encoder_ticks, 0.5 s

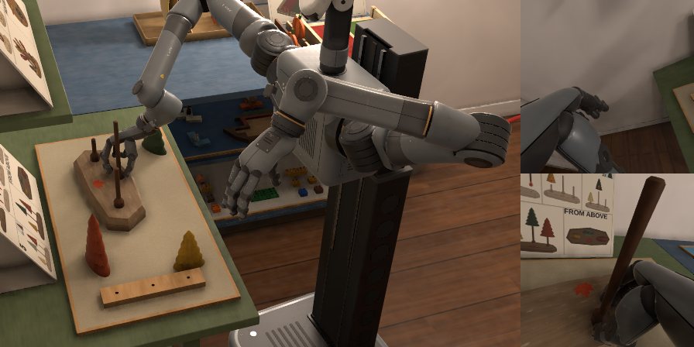R joints 91 99 -115 127 -144 47 -54, 488 -315 69, 26 27 -93, 73 -69 1, 33, tips 16 22 124, 26 69 125, 6 74 125, -13 41 66. L joints 67 130 -29 140 109 -76 59, 415 315 417, 0 0 -100, -96 -28 0, 96, tips 17 13 122, 29 -106 123, 6 -107 125, -18 -107 121. Torso joints 626. Camera 964 1304 1297, -40 -70 -59, -89 46 5
3081,3170,739,3491,408,2584,1435,33,16,22,124,26,69,125,6,74,125,-13,41,66,2805,3524,1717,3637,3288,1188,2718,96,17,13,122,29,-106,123,6,-107,125,-18,-107,121,626

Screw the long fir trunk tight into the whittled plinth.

3064,3111,766,3494,438,2719,1572,4,19,45,118,24,55,122,6,61,122,-13,41,64,2804,3521,1721,3636,3288,1184,2720,96,17,13,122,29,-106,123,6,-107,125,-18,-107,121,626
